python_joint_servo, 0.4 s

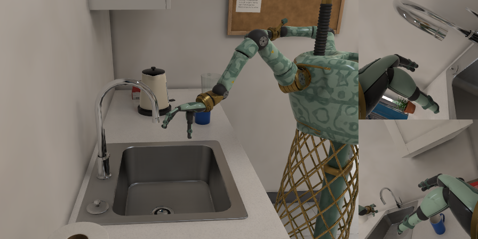R joints 144 60 46 103 16 -41 -10, 373 -74 1306, -35 90 -27, 90 40 18, 81, tips 13 -10 103, 18 89 104, 3 90 105. L joints 159 35 -60 105 17 36 -25, 239 637 1118, -6 58 -81, -41 -76 -51, 81, tips 13 10 103, 18 -89 104, 3 -89 105. Torso joints 780. Camera -435 1396 1566, 61 -70 -37, -75 -66 0
right.servo_j([2.518, 1.041, 0.810, 1.806, 0.272, -0.717, -0.180])
right.gripper.move(0.081)
right.move_thumb(0.013, -0.010, 0.103)
right.move_index(0.018, 0.089, 0.104)
right.move_middle(0.003, 0.090, 0.105)
left.servo_j([2.774, 0.614, -1.050, 1.832, 0.303, 0.626, -0.435])
left.gripper.move(0.081)
left.move_thumb(0.013, 0.010, 0.103)
left.move_index(0.018, -0.089, 0.104)
left.move_middle(0.003, -0.089, 0.105)
torso.move(0.780)

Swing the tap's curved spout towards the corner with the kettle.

right.servo_j([2.518, 1.042, 0.810, 1.807, 0.272, -0.716, -0.181])
left.servo_j([2.826, 0.660, -0.988, 1.815, 0.352, 0.596, -0.283])
